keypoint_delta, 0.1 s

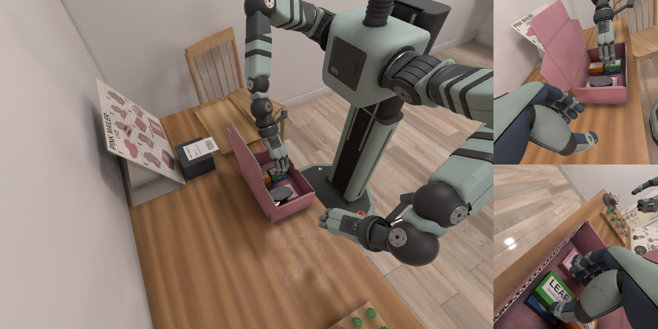R 69 661 555, 0 100 0, 42 0 -91, 45, tips 13 10 104, 18 68 105, 3 68 106, -10 69 102. L 188 556 284, 18 91 38, 91 0 -42, 31, tips 13 -18 104, 18 -60 105, 3 -61 105, -10 -62 102. Base. Camera 1528, -5 76 65, 100 6 0

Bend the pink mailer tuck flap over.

R494451502514500491499499509t500510499i500495499m500497499r500498500 L501500500504499499496499503t500500500i500500500m500500500r500500500
